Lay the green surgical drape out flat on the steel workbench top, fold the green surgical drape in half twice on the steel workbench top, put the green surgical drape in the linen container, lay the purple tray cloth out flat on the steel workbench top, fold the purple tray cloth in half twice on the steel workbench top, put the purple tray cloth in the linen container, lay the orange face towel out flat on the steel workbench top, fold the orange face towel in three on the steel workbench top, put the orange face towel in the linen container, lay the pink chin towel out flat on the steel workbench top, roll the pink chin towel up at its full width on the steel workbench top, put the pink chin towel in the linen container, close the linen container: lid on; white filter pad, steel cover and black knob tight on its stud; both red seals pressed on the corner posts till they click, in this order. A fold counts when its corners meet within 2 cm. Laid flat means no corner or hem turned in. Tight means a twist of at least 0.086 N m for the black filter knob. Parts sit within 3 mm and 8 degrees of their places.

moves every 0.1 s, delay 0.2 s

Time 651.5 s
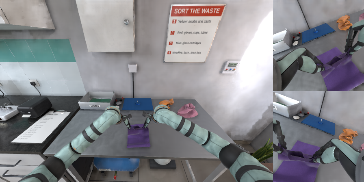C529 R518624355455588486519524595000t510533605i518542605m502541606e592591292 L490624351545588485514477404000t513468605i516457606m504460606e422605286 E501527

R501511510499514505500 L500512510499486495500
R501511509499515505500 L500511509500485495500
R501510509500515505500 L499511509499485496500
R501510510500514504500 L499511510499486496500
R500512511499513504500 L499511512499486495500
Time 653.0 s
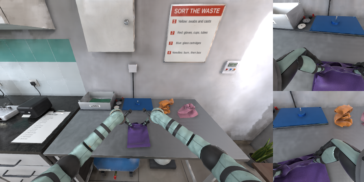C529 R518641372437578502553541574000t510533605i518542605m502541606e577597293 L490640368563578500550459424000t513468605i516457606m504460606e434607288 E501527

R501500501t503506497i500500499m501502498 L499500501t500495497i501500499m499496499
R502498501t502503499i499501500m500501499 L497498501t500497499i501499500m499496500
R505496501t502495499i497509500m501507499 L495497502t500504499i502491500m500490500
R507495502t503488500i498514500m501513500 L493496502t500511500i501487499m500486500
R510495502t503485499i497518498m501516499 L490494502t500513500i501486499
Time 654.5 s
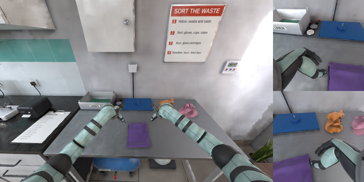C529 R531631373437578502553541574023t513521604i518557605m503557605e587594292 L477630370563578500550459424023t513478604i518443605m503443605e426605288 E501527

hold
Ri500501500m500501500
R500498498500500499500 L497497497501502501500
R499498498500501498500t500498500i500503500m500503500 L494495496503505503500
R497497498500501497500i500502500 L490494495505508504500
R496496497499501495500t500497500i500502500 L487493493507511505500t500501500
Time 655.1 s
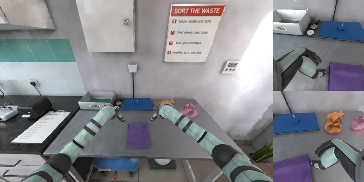C529 R531631372438578502554541574024t513521604i518558605m503557605e587593292 L476630369562578499549461422023t513478604i518443605m503443605e425605288 E501527

R495496497499502495500t500497500i500502500m500503500 L487493492507513506500
R495496496500502495500i500502500 L486493491507513506500i500499500m500499500
R495497496500501495500t500496500i500504500m500504500 L487493490507512506500
R495497496500501495500t500498500i500502500m500502500 L488494490507513506500t500501500
R495497495500501495500t500496500i500504500m500504500 L489494490507513506500
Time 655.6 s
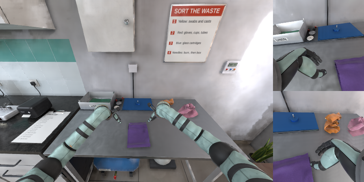C529 R529630371445584503559536572031t512518604i518561605m503561605e584592294 L469627366553585497534476409024t513479604i518443605m503442605e416605283 E501527

R495497495499502495500i500502500m500502500 L489494489507513506500t500501500i500499500m500499500
R494497495499502495500t500495500i500504500m500504500 L490495488507513505500
R494498495500501495500t500498500i500502500m500501500 L491495487508512505500t500501500
R494498495500501495500t501495500i500505500m500504500 L492495487508512506500
R494497495500501495500t501498500i500502500m500502500 L492496487507513506500t500501500i500499500m500499500
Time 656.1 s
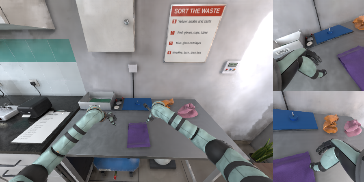C529 R527630369453588504564532570039t512514604i518565605m503565606e581591296 L463625361543590498514491401026t513480604i518441605m503441605e409605279 E501527

R493498494500502495500t500495500i500505500m500505500e492495505 L493497487507513506500
R493498494499502495500t500498500i500502500m500502500 L494497486507512506500t500501500m500499500
R494497495499501495500t500495500i500505500m500505500 L496496486507512506500
R494498494500501495500t500498500i500502500m500502500 L497496486507513506500t500501500i500499500m500499500
R493498493500501495500t500495500i500505500m500505500 L499498485507513506500
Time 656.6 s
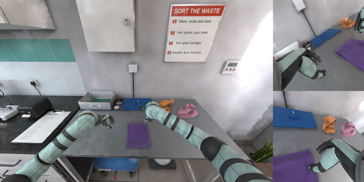C529 R523629367461592505569526568049t513509604i518570606m503570606e577589298 L458624354532595502490506401028t513481604i518440605m503440605e401605272 E501527

R493498494499502495500t500498500i500502500m500502500 L499499484507512505500t500501500m500499500
R492500493499502494500t500495500i500504500m500504500 L499498484509512502500t500501500
R491501492499502494500t500498500i500502500 L500499483510511498500t500502500i499499500m500499500
R488502490499503494500t500496500i500504500m500504500 L500500480511511497500
R487503489499503493500i500502500 L500501479511511497500i500499500m500499500
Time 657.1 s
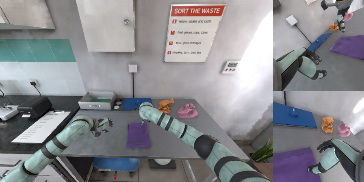C529 R519629364471596504573519565058t513504604i518575606m503575606e571589299 L457623347524596511466519408030t512482604i518439605m503439605e394604265 E501527

R487505489499503493500t500496500i500503500m500504500 L499501478511511496500
R486506489498503493500 L500501478511511496500t500501500i500499500m500499500e490502473
R487507489498502493500t500496500i500503500m500503500 L500501478511511497500e491499475
R488507489499502493500i500503500 L500502478511511497500t500501500i500499500m500499500e489494478
R489506491499503493500t500497500i500503500m500503500 L500502478511511497500e487490481
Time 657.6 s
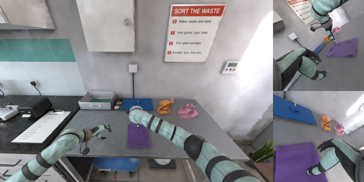C529 R512632359484599503579511561068t512499604i518579606m503580606e560589299 L457624336534591525450540423032t512483604i518438605m503438605e389606249 E501527

R491507492499503493500t500498500i500503500 L500503479511512497500t500501500i500499500m500499500e487488484
R493506494499502493500t500498500m501503500 L500503481510511497500
R496505496499502494500t500498500 L500503483510510497500t500501500i500499500m500499500
R499505497 L501502484508507497500
R501504498500501499500 L502502485504504497500t501501500i500499500
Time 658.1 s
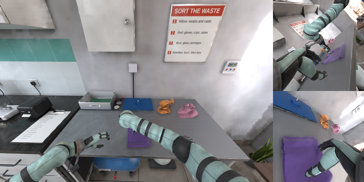C529 R507636355498600501582501557076t512495604i518584606m503583606e549589298 L457626326545582535439557445035t512484604i518437605m503437605e383601238 E501527

R502504498 L505503485502503497500
R501503499 L507504486503503497500t500501500i500499500m500499500
R501503499 L508505487503503497500
R501503499 L509505487502503496500t500501500i500499500
R501503499 L510506487502503496500
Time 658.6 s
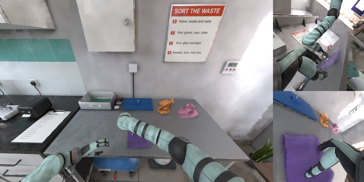C529 R507640354501600500583499555078t512494604i518584606m504584606e545589297 L458628318553576538438565456037t513485604i518436605m503436605e386606229 E501527

R501503499 L511506488502502497500t500501500m500499500
R501503499 L512506489502502497500
R501502499 L512506490502503497500
R501501499 L509505492502502498500
L506503495501501499500
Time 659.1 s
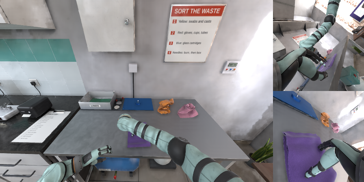C529 R507642354501600500583499555078t512494604i518584606m504584606e545590297 L464632312560570538441571462039t513486604i518435605m503435605e394614222 E501527

L504500497
L502499498
R501499499
hold
hold
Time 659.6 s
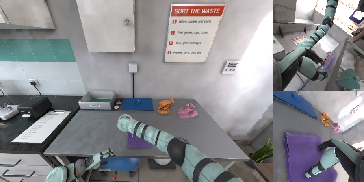C529 R507643355501600500583499555078t512494604i518584606m504584606e545590297 L466634310562568538442573464039t513486604i518435605m503434605e397616220 E501527

R501499498
R501500498
R501500499
R501500499
R501500499
R501500499
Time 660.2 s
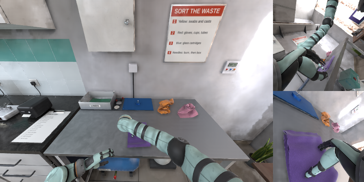C529 R507644354501600500583499555078t512494604i518584606m504584606e544590296 L466634310562569538442573464039t513486604i518435605m503434605e397616220 E501527

R501501499
R501501499500499500500
R501500499500498500500m499500500
R501500499500496500500t501501501
R501500498500493500500
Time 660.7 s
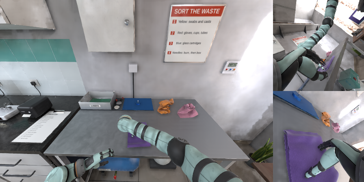C529 R507644355501600500582499557079t512493604i518584606m504585605e545590297 L466634310562568538442573464039t513486604i518435605m503434605e397616220 E501527

R501501498500490500500
R502501498500489500500m501500499
R502500498500489500500
R501500498500489500500t499502500
R501501499500489500500t498502500
